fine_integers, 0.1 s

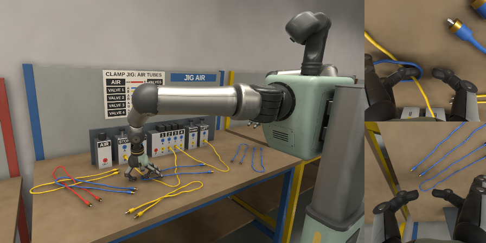R 476 -364 186, 9 0 -100, 0 100 0, 24, tips 0 -22 129, 23 100 132, 0 20 130, -23 99 132. L 523 459 4, 12 -10 -99, 25 97 -7, 25, tips 0 22 129, 23 -102 129, 0 -21 130, -23 -103 129. Base. Camera -337 809 527, 80 -54 -25, -55 -83 4
47623,-36396,18606,-46,30519,-53,2443,0,-2180,12865,2303,9968,13177,0,2034,13048,-2303,9943,13198,52301,45946,434,3673,29857,-1357,2481,0,2198,12878,2303,-10224,12925,0,-2053,13022,-2303,-10311,12859,0,0,0

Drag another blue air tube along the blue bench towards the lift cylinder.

47622,-36375,18613,-46,30520,-46,2448,0,-2198,12851,2303,10318,12841,0,2023,13056,-2303,10293,12792,52494,46685,12,3666,29852,-1377,2439,0,2193,12883,2303,-10248,12964,0,-2036,13024,-2303,-10303,12867,5,-2,-3
